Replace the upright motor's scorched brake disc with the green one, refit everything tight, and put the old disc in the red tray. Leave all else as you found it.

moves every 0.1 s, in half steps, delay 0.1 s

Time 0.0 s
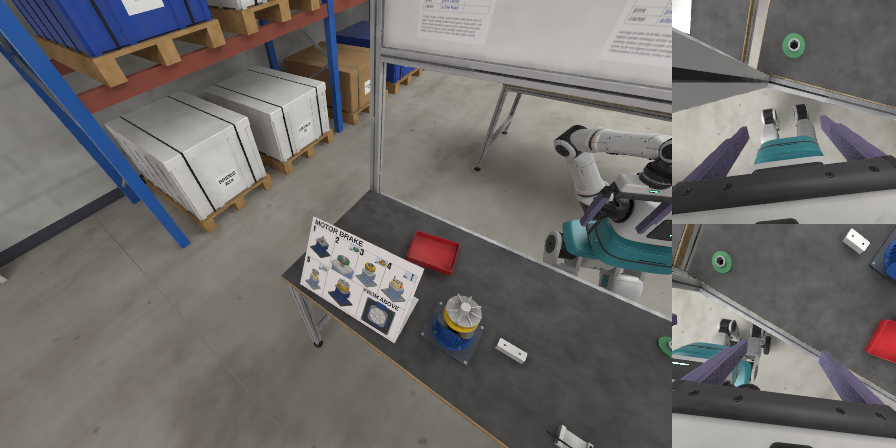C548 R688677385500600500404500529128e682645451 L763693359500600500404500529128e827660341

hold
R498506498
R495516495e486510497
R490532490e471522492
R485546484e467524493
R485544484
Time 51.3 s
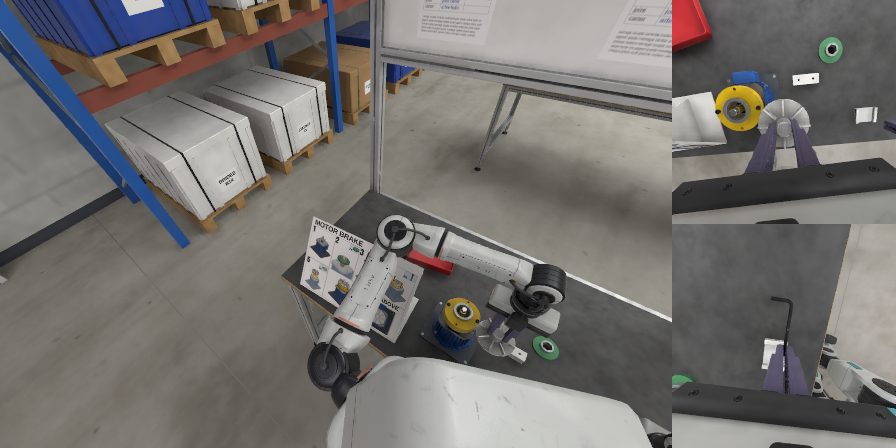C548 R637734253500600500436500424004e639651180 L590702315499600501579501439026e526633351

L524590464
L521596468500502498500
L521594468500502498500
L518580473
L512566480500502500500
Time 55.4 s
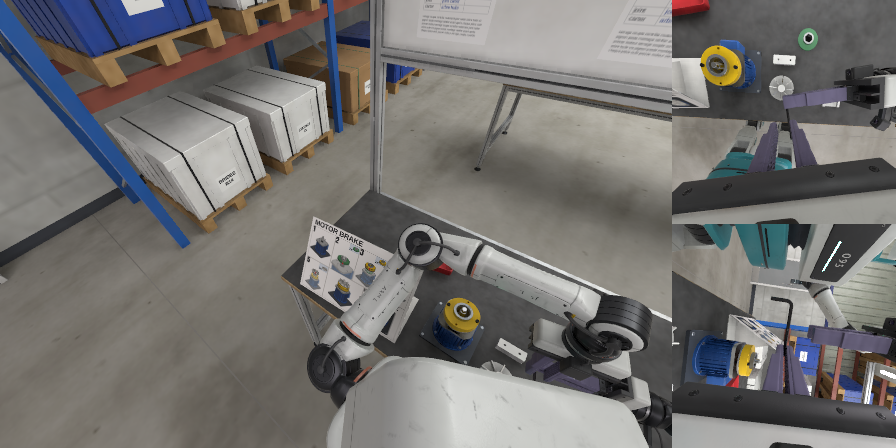C548 R595687299411500546500400501004e644663198 L591677290501600500588500453022e532619336

R494500501500500500500
hold
hold
L500512502
L502524502500498502500
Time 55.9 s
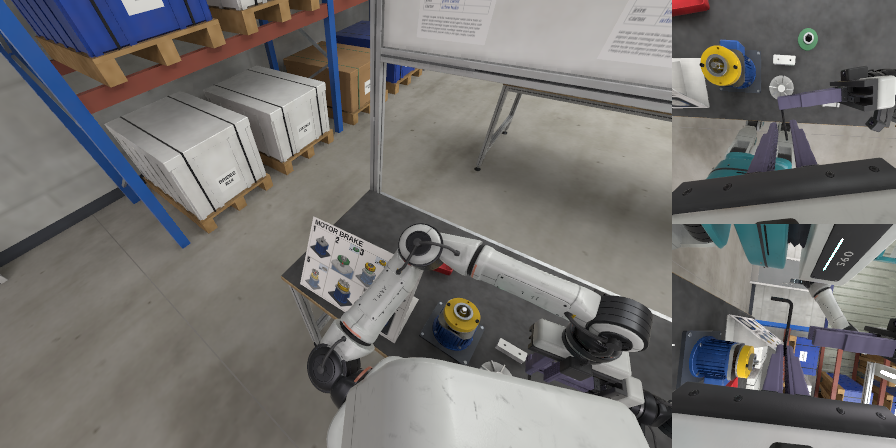C548 R594687299411500546500400501004e644663197 L591679290500600500588500453022e532620336

L503534503
L504542501
L500538500
L500528502
L500514502
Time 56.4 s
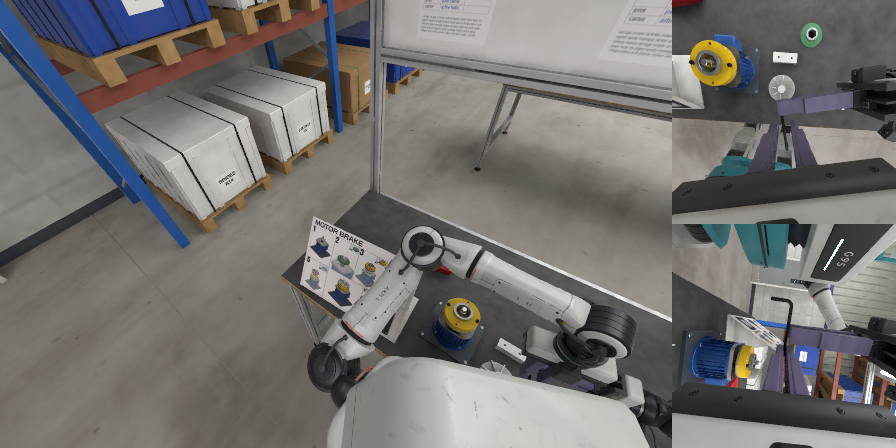C548 R594687299411500546500400501004e644663197 L592688291500600500589501454022e534624338

L500504500
Le498494500
L500500500500500500478
hold
hold
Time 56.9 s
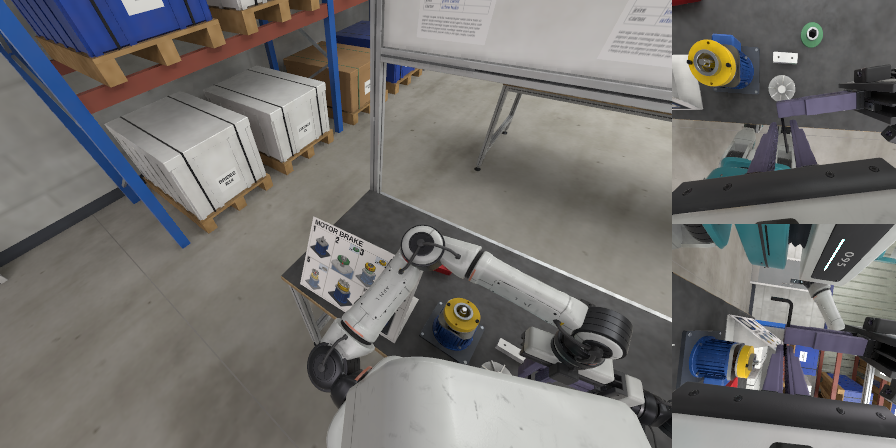C548 R594687299411500546500400501004e644663198 L592689291500600500589500454022e534623338

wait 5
R500500500500500500516
hold
hold
hold
hold
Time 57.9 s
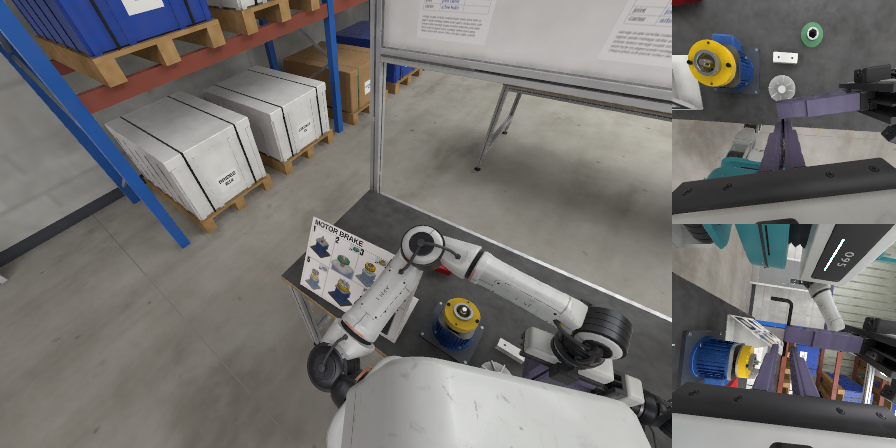C548 R594687299411500546500400501020e644663198 L592689291500600500589500454004e534623338

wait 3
R511500494
R528500485
R547502471500498498500
R560502460504494493500
R553504446511482478500e500482498 L498500510500504500500
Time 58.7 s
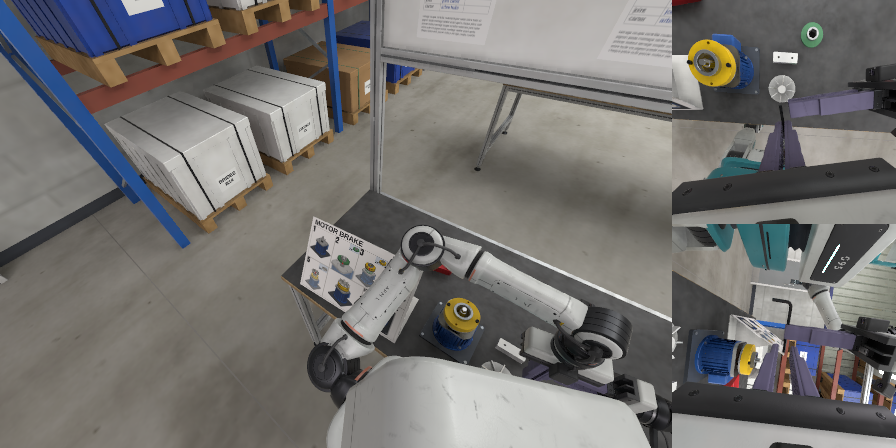C548 R602688294411501545499400500020e643663195 L592689291500600500589500454004e534623338

R536506436516468463540e501470513 L497502526500508500500
R527508432518460453540 L490506549498512500500
R525512430519456449540 L485506568500518500500
R525510430522456447540 L482504582500520500500
R527512430522456447540 L478508591500520502500
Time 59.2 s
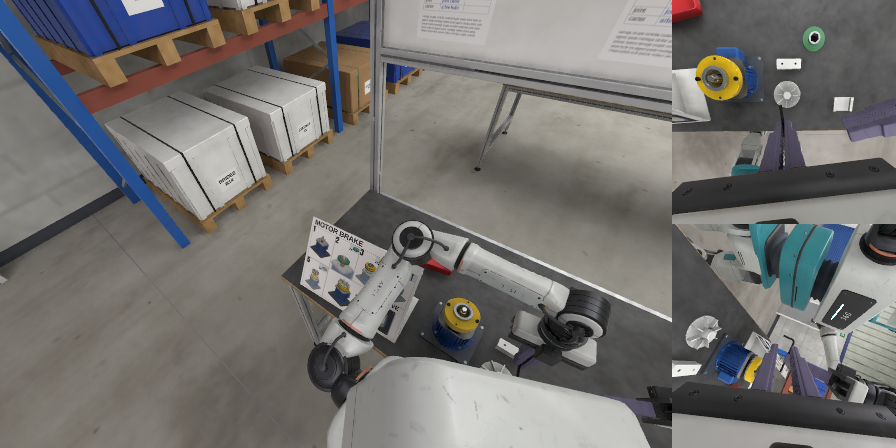C548 R611690278406528522468407482033e644656196 L590689301500600500584500445004e529626345

R529512431520454447540 L477508597502520500500e449516546
R531510431520454447540 L477508597502518500500e450514541
R533510431522456447528 L478508595502518500500e451516537
R535510434521456449500 L478508595500520500500e454520533
R536508436519456449500 L478508595500520500500e455520529
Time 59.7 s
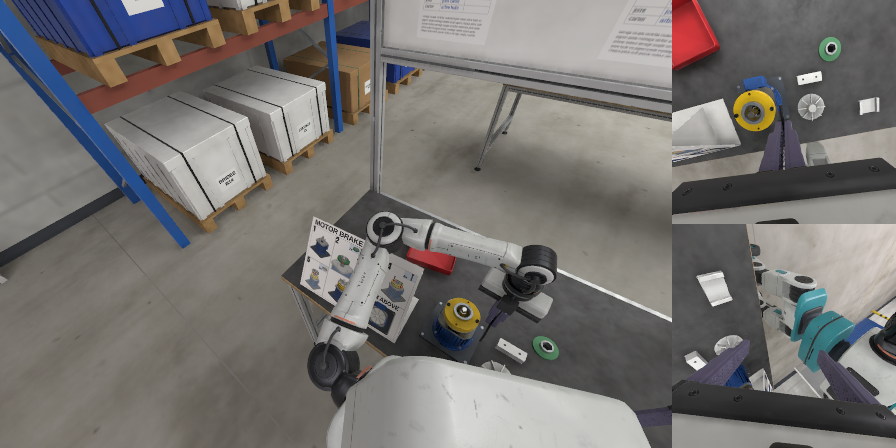C548 R620693257431573495442442443122e641647189 L583692329500600500571500429004e513633359

R538506439520456447500 L476508593502520500500
R540506439519456449500 L478506585502520500500
R540504439519458451500 L483508572502520500500
R536502444518460453500 L492518545502520500500
R533500452517464457500 L498528518502518500500
